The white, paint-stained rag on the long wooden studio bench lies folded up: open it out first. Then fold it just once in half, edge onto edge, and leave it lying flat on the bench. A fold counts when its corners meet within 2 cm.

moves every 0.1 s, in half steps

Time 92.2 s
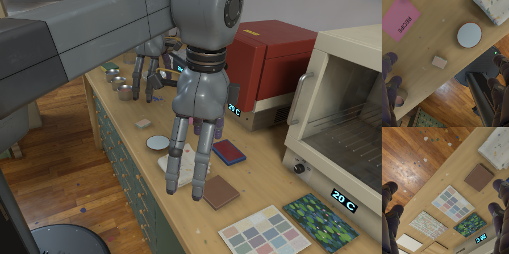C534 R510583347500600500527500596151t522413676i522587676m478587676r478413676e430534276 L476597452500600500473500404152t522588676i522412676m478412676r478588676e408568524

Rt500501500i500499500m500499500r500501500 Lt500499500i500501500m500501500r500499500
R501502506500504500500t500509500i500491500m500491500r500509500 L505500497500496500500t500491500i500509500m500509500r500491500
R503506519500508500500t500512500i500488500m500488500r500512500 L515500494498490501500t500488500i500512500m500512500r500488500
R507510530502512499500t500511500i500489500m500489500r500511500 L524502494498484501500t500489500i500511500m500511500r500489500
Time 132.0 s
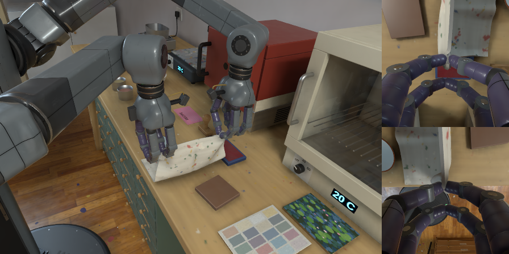C534 R486615383505600503550500413000t521490673i522507672m478506672r478493672e439549284 L536615411495600498450499587000t521512674i522493672m478493671r478506671e458516476

R527550448 L530550450
R525548449e486518473 L528546449
R524544451e484512474 L525544453
R521538458 L523538461
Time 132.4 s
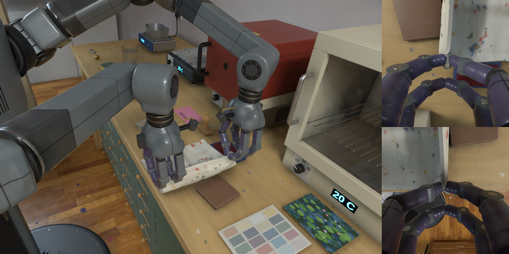C534 R492626373505600503550500413000t521490673i522507672m478506672r478493672e435553278 L542626401495600498450499587000t521512674i522493672m478493671r478506671e466522466

R517532468 L518534470
R514528475 L517528476e521526484
R508526480 L512526480e521534496
R506520486 L510520488e513528500
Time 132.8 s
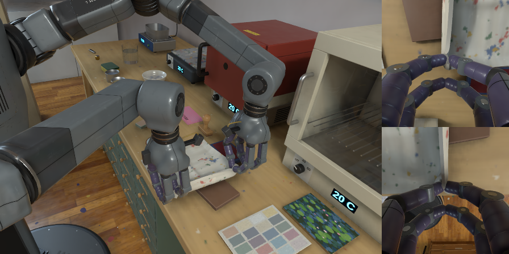C534 R495632368505600503550500413000t521490673i522507672m478506672r478493672e434555275 L545632396495600498450500587000t521512674i522493672m478493671r478506671e471528461

R503514489r500531482 L504514491m500529483e508518498
R502506495t501514493i500480489m500480489r500520489 L503506496t501485492i500519489m500518490r500482490
Rt501497499i500502499m500503499r500498499 Lt501502499i500498500m500497500r500503500
Rt501485502i500518503m500519503r500482503 Lt501513502i500482504m500482504r500519504
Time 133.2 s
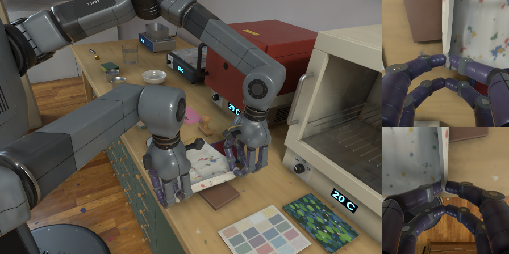C534 R496633367505600503550500413002t521487673i522508672m478508672r478492672e433556274 L546633395496600497450500587005t521515674i522491672m478491672r478508672e472530461

Rt501483503i500521504m500520504r500480504 L500500500t501515502i500479504m500480504r500520504
Rt501487502i500518503m500516503r500484503 Lt501512502i500482503
Rt500496500i500507501 Lt500504501i500493501m500493501
hold
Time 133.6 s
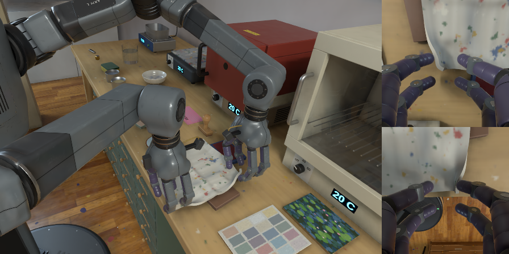C534 R496633367505600503550500413036t522473676i522528676m478527676r478474676e433556274 L546633395496600497450500587037t522528676i522472676m478473676r478526676e472530461

R500498500t500501500 L500498500t500499500
R503492496499500503500 L503490496502500499500i500501500
R504484491498500505500 L504482491503500496500e500500500
R507474487497500506500 L506474486503500494500e500500500
